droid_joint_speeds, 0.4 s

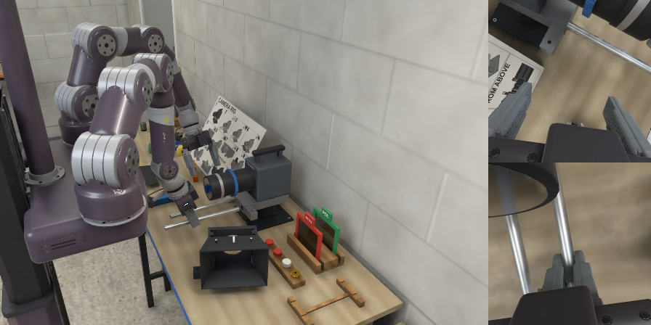R joints -55 51 29 103 48 -22 8, 314 65 75, 34 1 -94, 0 -100 -1, 14. L joints 24 26 59 72 48 37 -141, 426 245 149, 13 -44 -89, -96 -28 0, 94. Torso joints 840. Base. Camera -10 -920 823, 40 79 -47, 89 -45 1

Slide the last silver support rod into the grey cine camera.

[0.01, 0.03, -0.04, 0.00, 0.06, -0.01, -0.07, 0.93, 0.00, 0.00, 0.00, 0.00, 0.00, 0.00, 0.00, 0.00, 0.000, 0.000, 0.000, 0.000]
